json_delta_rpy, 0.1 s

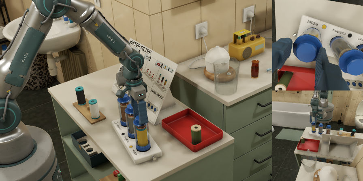R 502 152 962, 0 0 -100, -24 97 0, 48. Base. Camera 394 -1164 1838, 7 86 -50, 99 -14 -10

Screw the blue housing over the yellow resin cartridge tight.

{"arm": {"position": {"x": -3.8, "y": -3.1, "z": 0.3}, "rotation": {"roll": -0.2, "pitch": -0.4, "yaw": 12.0}}}
